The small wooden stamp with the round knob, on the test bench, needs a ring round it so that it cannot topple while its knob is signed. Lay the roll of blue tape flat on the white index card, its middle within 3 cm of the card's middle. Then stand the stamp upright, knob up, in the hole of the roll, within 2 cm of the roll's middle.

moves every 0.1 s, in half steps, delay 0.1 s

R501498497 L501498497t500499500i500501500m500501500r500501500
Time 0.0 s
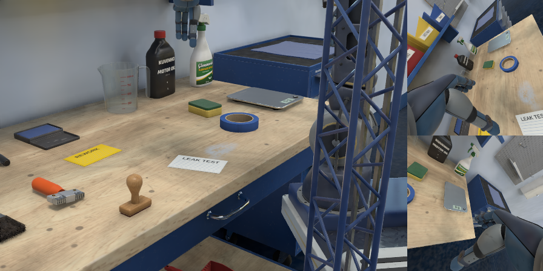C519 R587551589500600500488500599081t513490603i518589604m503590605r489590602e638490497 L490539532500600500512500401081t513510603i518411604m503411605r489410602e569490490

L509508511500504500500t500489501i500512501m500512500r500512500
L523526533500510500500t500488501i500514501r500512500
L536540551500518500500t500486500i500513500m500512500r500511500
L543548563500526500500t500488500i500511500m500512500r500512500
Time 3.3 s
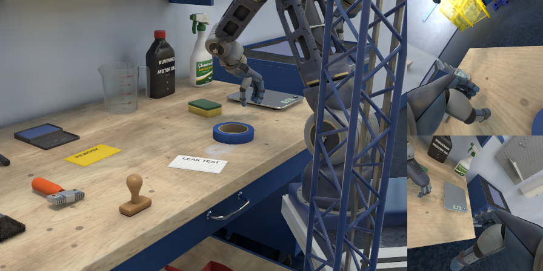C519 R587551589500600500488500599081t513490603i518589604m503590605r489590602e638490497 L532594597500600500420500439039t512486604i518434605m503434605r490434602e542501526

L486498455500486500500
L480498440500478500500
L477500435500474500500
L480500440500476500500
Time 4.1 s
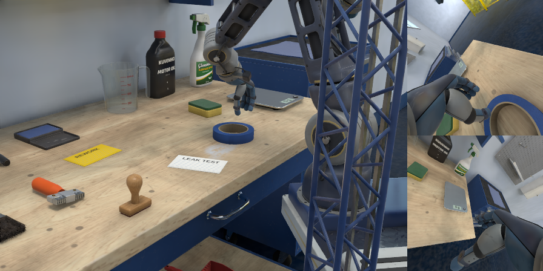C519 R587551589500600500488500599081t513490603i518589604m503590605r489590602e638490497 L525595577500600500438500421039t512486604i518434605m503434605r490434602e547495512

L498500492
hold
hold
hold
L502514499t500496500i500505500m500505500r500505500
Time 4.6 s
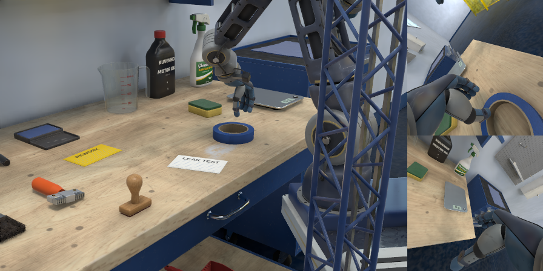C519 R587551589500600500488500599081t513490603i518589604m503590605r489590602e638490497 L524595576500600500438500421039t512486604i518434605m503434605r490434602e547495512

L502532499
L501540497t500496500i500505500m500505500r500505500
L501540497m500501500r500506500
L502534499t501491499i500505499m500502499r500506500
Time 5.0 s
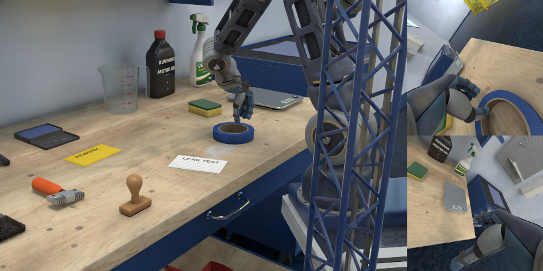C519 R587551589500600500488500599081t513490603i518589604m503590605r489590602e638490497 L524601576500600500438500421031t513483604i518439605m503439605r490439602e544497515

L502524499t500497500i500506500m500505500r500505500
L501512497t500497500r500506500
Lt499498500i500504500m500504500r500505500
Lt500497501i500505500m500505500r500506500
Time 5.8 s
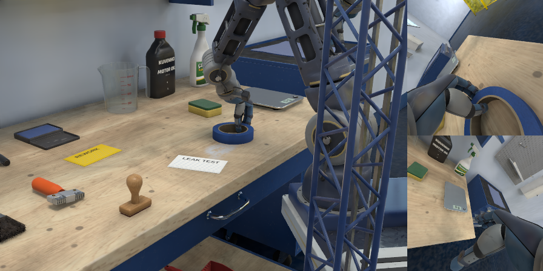C519 R587551589500600500488500599081t513490603i518589604m503590605r489590602e638490497 L525607576500600500438500421015t513476605i518449606m504449605r490453603e540499517

L501496497m500505500r500501499
L501488497m500501500
L501476497t501489498i500504499m500501499
L502462499t501481495i500508498m500503498r500502499
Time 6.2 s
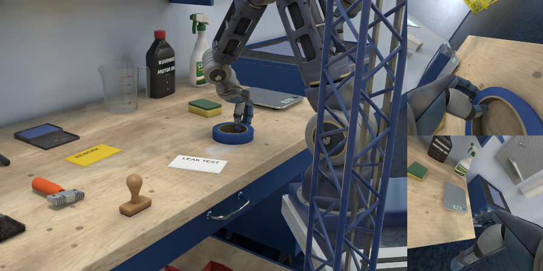C519 R587551589500600500488500599081t513490603i518589604m503590605r489590602e638490497 L525606576500600500438500421015t513478604i518448605m503453606r489456602e541498517

L500454500t502478493i499511497m500506497
L499454498i499511496m500507496
L501458497t501480493i499512496m501508496
L502474499r501502499
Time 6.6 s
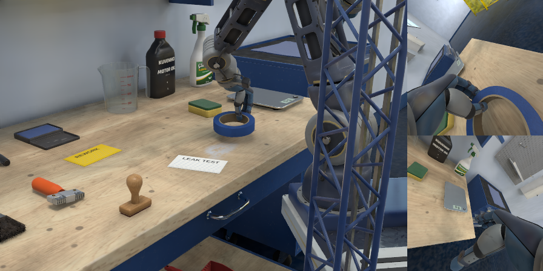C519 R587551589500600500488500599081t513490603i518589604m503590605r489590602e638490497 L525597576500600500438500421011t514475604i517449605m503452605r489456602e546496513

hold
hold
hold
L486498476498494501500
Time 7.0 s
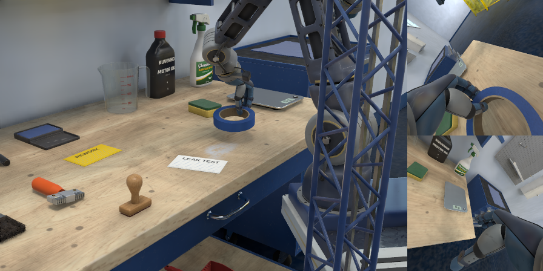C519 R587551589500600500488500599081t513490603i518589604m503590605r489590602e638490497 L525594576500600500438500421011t514475604i517450605m504453605r490456601e547495512

L469498451497486502500
L459496436496480500500
L455498429495476499500
L449498423492472498500t500479492m500507497r500501500
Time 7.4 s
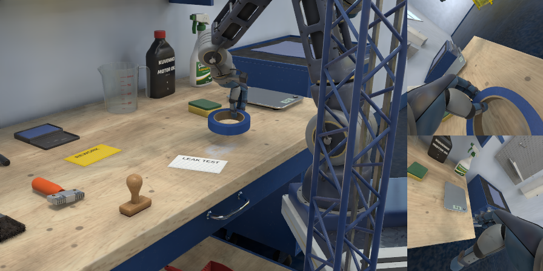C519 R587551589500600500488500599081t513490603i518589604m503590605r489590602e638490497 L519594568500600498446498416011t514475605i517450605m504453605r490456601e548494508

L448496421490468499500
L448496421491468501500
L447498420491468501500
L447502420491470501500
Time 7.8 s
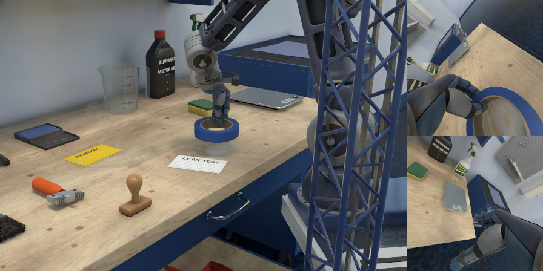C519 R587551589500600500488500599081t513490603i518589604m503590605r489590602e638490497 L508594551502600492467494406011t513475604i517450605m504453605r490456602e549493503

L452506424493474500500
L459516436495484499500
L469526451497492499500
L483534470498496501500
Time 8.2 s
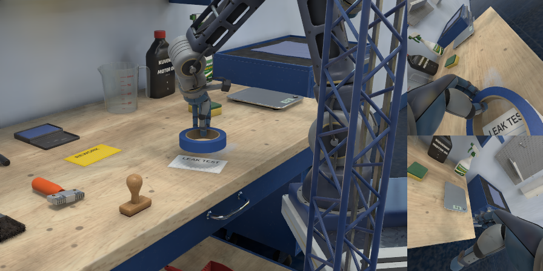C519 R587551589500600500488500599081t513490603i518589604m503590605r489590602e638490497 L496597533505599488485489402011t513475604i517450605m504453605r490456602e544494501

L493534488
L499530498
L502522499
L502514499
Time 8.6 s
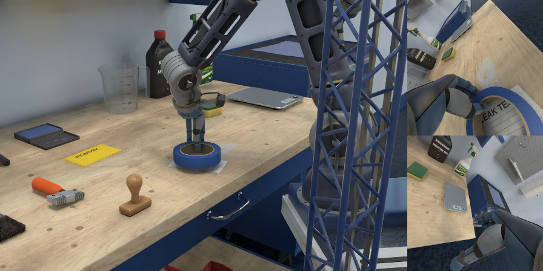C519 R587551589500600500488500599081t513490603i518589604m503590605r489590602e638490497 L494604531505599487486488402011t513475604i517450605m504453605r490456602e540495502

L501508497
L501504497t499479493r500502499
hold
hold
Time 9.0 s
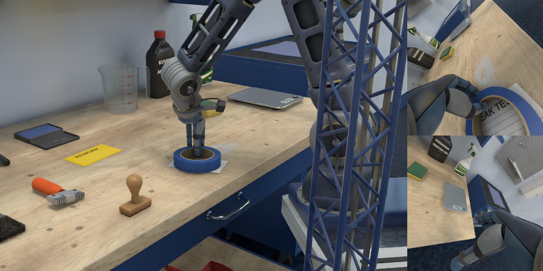C519 R587551589500600500488500599081t513490603i518589604m503590605r489590602e638490497 L494606531505599487486488402011t513475604i517450605m504453605r490456602e538496503

hold
Lt499489497i500506498m500504499r500501500
L501498497t500500499i500501500m500501500r501500500
L501496497t500502500i500498500m500498500r500498500
L500490500t500503500i500496500m500496500r500495500
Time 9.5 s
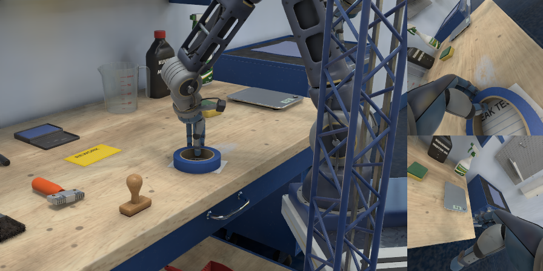C519 R587551589500600500488500599081t513490603i518589604m503590605r489590602e638490497 L495606531505599487486488402014t513477605i517449605m504452606r490456602e538496503

L500474500t500508500i500489500m500487500r499484500
L501458497t500518499i500481500m500479499r500479501
L499438494502498499500t500513499i500485500
L498424488502496499500t500507500r500489500
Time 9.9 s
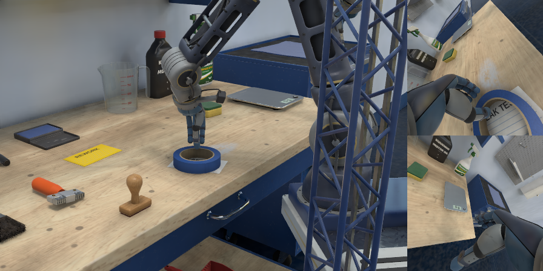C519 R587551589500600500488500599081t513490603i518589604m503590605r489590602e638490497 L494599531505599487487488402041t513489605i517434605m503436605r489438603e542495502

L489420469501492502500m500496500r500493499
L479424447502486503500
L469444426504482502500
L463466411505480501500
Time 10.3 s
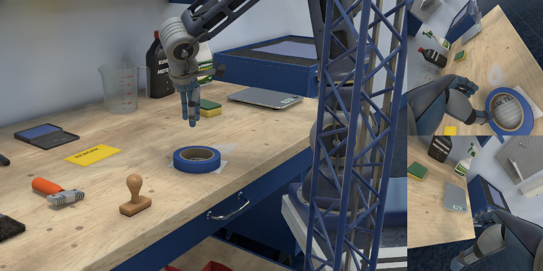C519 R587551589500600500488500599081t513490603i518589604m503590605r489590602e638490497 L491583523504599490495490401050t513492605i517430605m503429605r489429602e552491496

L460484406505480501500
L460494406505478504500
L459498404505478504500
L459500404505478504500
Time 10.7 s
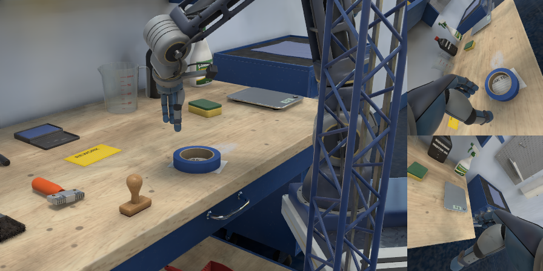C519 R587551589500600500488500599081t513490603i518589604m503590605r489590602e638490497 L482580503503600494511494401050t513492605i517430605m503429605r489429602e550492493

L459500404505478504500
L461500405504478502500
L460500406504480502500
L461502407502482503500
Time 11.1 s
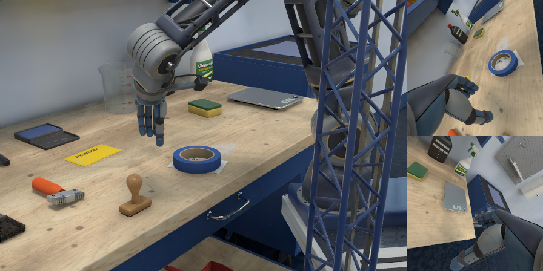C519 R587551589500600500488500599081t513490603i518589604m503590605r489590602e638490497 L473580482502600498528498404050t513492605i517430605m503429605r489429602e541494490

L467506418502484503500e457520469
L473508433504488502500
L481512455501494502500
L490514478
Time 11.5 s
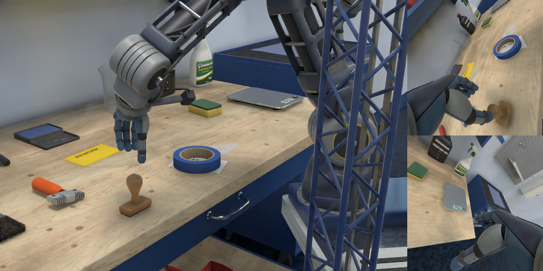C519 R587551589500600500488500599081t513490603i518589604m503590605r489590602e638490497 L466581465500600501537500407050t513492605i517430605m503429605r489429602e531499484

L497510490
L500504496
L501502497
hold
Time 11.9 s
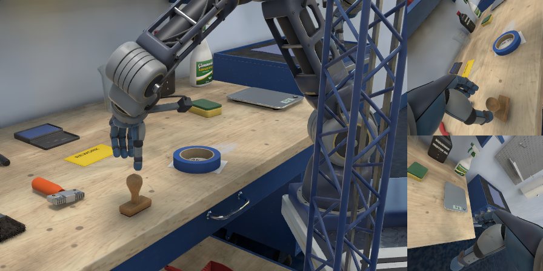C519 R587551589500600500488500599081t513490603i518589604m503590605r489590602e638490497 L465584464500600500538500407050t513492605i517430605m503429605r489429602e528500483

hold
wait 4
L503500501
hold
L502498499
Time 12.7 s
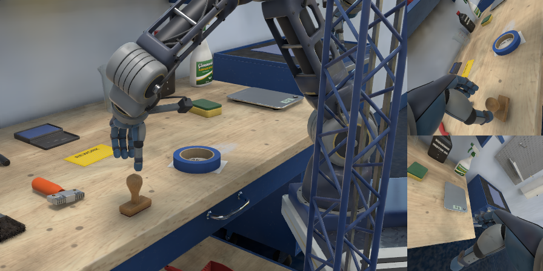C519 R587551589500600500488500599081t513490603i518589604m503590605r489590602e638490497 L465584464500600500538500407050t513492605i517430605m503429605r489429602e528500483

hold
L501500497t500495500i500505500m500505500r500505500
L501514497
L501530497t499495500i500505500m500505500r500505500
L502538499t500498500i500501500m500501500r500503500
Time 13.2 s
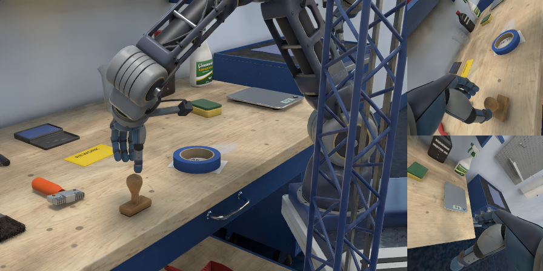C519 R587551589500600500488500599081t513490603i518589604m503590605r489590602e638490497 L465586464500600500538500407042t513488605i517434605m504433605r489433602e528501482

L500540500t500493499i500504500m500501500r500506500
L500534500t500496500i500505500m500505500
L502524499t500496500r500505500
L502512499t500496500i500505500m500505500r500505500
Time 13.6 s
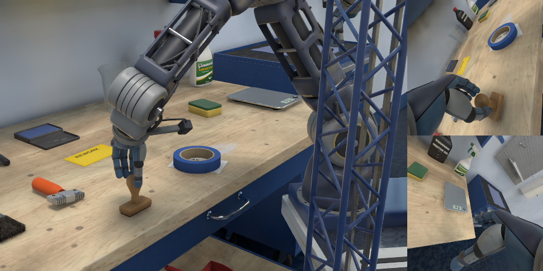C519 R587551589500600500488500599081t513490603i518589604m503590605r489590602e638490497 L465594464500600500538500407033t513483604i517439605m504437605r489439602e524503481

Lt500496500i500505500m500505500r500504500
Lt500496500i500505500m500505500r500504500
Lt500501500i501500500m500505500r500504500
Lt500497500i500502500m500500499r500504500
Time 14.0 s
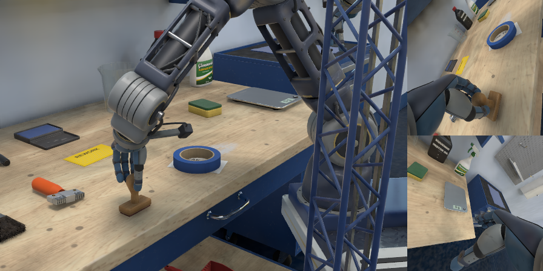C519 R587551589500600500488500599081t513490603i518589604m503590605r489590602e638490497 L465595464500600500538500407027t513482605i517442606m504442605r489444602e523503481

Lt500491498i500505499m500500499r500503500
Lt501485497i500508498m500502499
L501498497t501489497i500506498
L501488497t501490498i500507498m500504499r500501500
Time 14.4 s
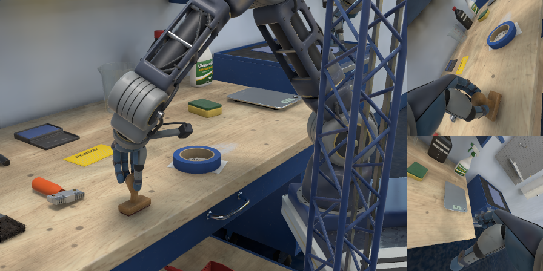C519 R587551589500600500488500599081t513490603i518589604m503590605r489590602e638490497 L465595464500600500538500407025t513480604i518443606m503442605r489447602e523503481

L501476497t501490498i499508498
L502462499
L502454499
L502454499t501489497
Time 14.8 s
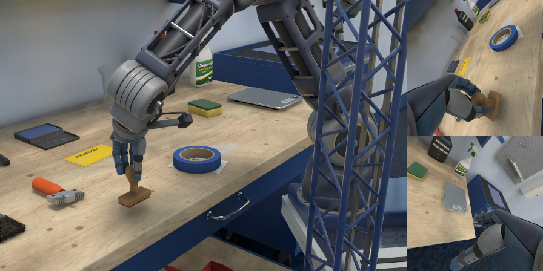C519 R587551589500600500488500599081t513490603i518589604m503590605r489590602e638490497 L465588464500600500538500407025t513480604i517443605m503442605r489448602e526501482

L500462500t501488497
L501476497i500508498m500504499
hold
Lt501488497i500509498
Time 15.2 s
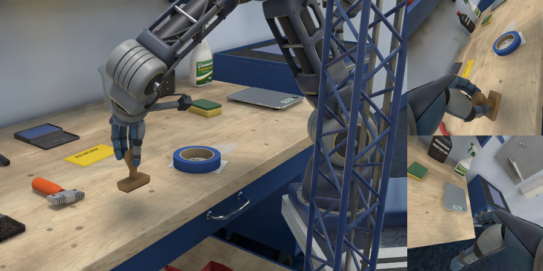C519 R587551589500600500488500599081t513490603i518589604m503590605r489590602e638490497 L465583464500600500538500407024t513479604i518443605m503442605r489448602e529500483

hold
L502498503t501487497
L515498526500506500500
L530498552500512500500
L539496572500520500500t501486497
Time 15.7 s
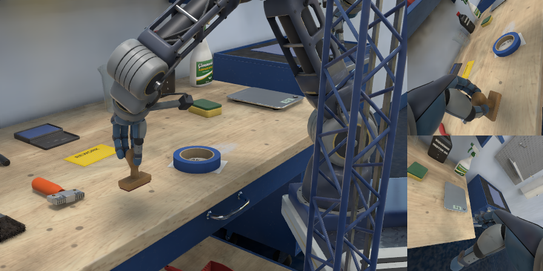C519 R587551589500600500488500599081t513490603i518589604m503590605r489590602e638490497 L466583466500600500536500407024t513479604i518443605m503442605r489448602e530499483

L546496584499526498500i499510498m500505499
L550496591499532498500
L551496593499534498500
L551496593499534498500
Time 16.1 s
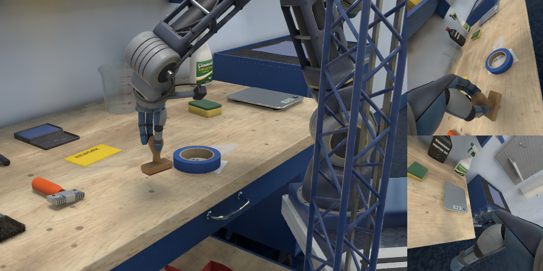C519 R587551589500600500488500599081t513490603i518589604m503590605r489590602e638490497 L475582484500600499518499402024t513479604i517443606m503443605r489448602e540495489

L551496593499532498500
L550498591499528498500
L547498586500524500500
L541502571500516500500
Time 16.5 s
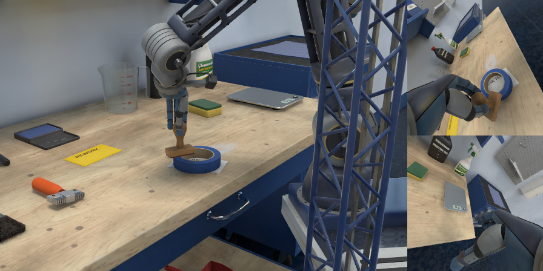C519 R587551589500600500488500599081t513490603i518589604m503590605r489590602e638490497 L486582505501600498494498400024t513479604i517443606m503443605r489448602e549492492

L532506556
L520510535
L512514516
L506510506
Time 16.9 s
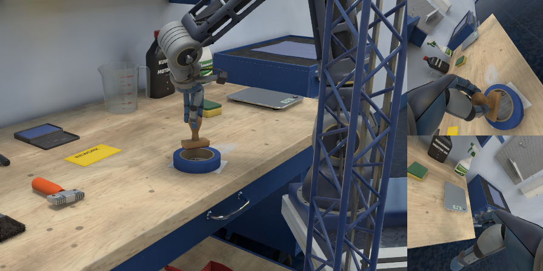C519 R587551589500600500488500599081t513490603i518589604m503590605r489590602e638490497 L493584518501600497487497401024t513479604i517443606m503443605r489448602e553491494

L501504502
hold
L501500497
hold
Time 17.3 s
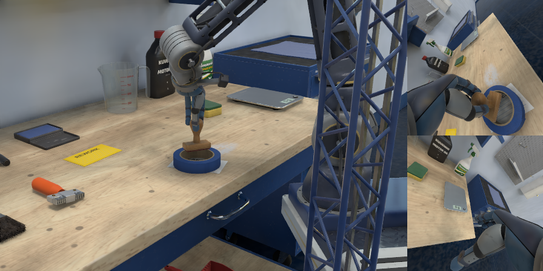C519 R587551589500600500488500599081t513490603i518589604m503590605r489590602e638490497 L494585519501600497487498401024t513479604i517443606m503443605r489448602e553491494

hold
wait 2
L501510497504500500500
L500522496507500500500
L500532496
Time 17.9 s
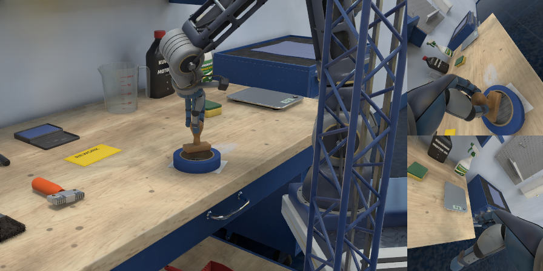C519 R587551589500600500488500599081t513490603i518589604m503590605r489590602e638490497 L494588519501600500487500401024t513479604i517443606m503443605r489448602e550492494

L501536497503500501500
L502530499
L502520499
hold
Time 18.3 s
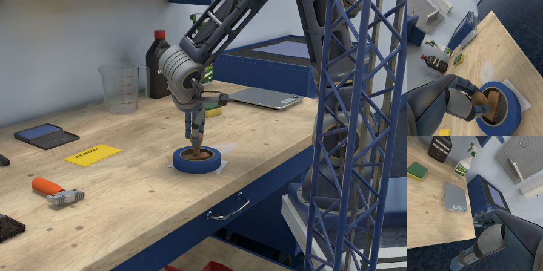C519 R587551589500600500488500599081t513490603i518589604m503590605r489590602e638490497 L494594519501600501487501401024t513479604i517443606m503443605r489448602e546493495

L501502497
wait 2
Lt500490498i500507498m501503499
L502498499t500497499i500502499m500501499
L501494497t500501500i500499500m500499500r500499500
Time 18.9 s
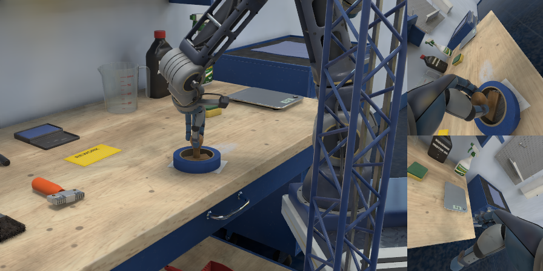C519 R587551589500600500488500599081t513490603i518589604m503590605r489590602e638490497 L494595519501600501487501401024t513479605i517443606m503443605r489448602e545493495

L499490498t500503500i500497500m500497500r500496500
L499476498t500504500i500495500m500495500r500494500
L502458499t500516500i500482499m500484500r500484501
L505438497t500518500i500481500m500482500r500478501
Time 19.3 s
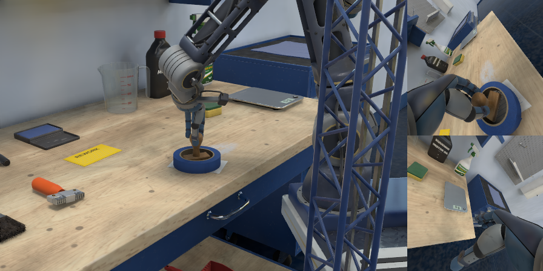C519 R587551589500600500488500599081t513490603i518589604m503590605r489590602e638490497 L494593519501600501487501401030t513483605i517440606m503440605r489445602e547493495

L509424495t500513500i500487500
L522420490r500489499
L537424484r500496499
L541440483
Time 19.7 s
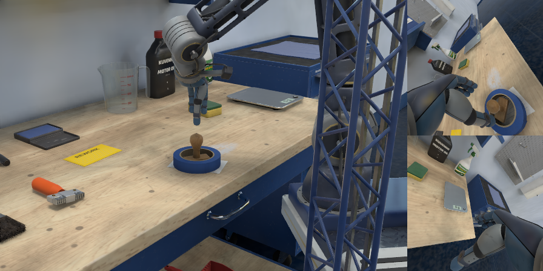C519 R587551589500600500488500599081t513490603i518589604m503590605r489590602e638490497 L496577518501600501487501401065t512499605i517422606m503422605r489423603e559490492

L536458486
L520478491
L507492496
hold
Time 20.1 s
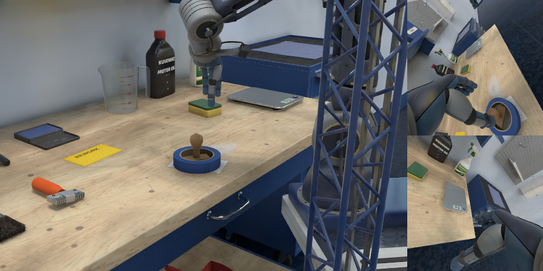C519 R587551589500600500488500599081t513490603i518589604m503590605r489590602e638490497 L503568515500600501487501401065t512500605i517422606m503422605r489422602e571490489

hold
hold
hold
L501498497
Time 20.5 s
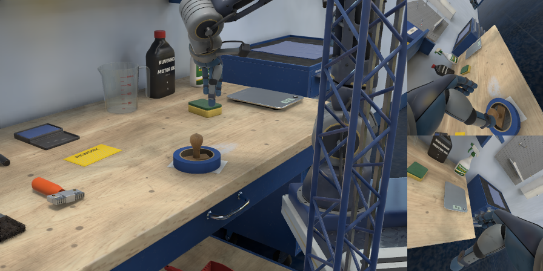C519 R587551589500600500488500599081t513490603i518589604m503590605r489590602e638490497 L503568516501600501487501401065t512500605i517422606m503422605r489422602e571490489

hold
hold
hold
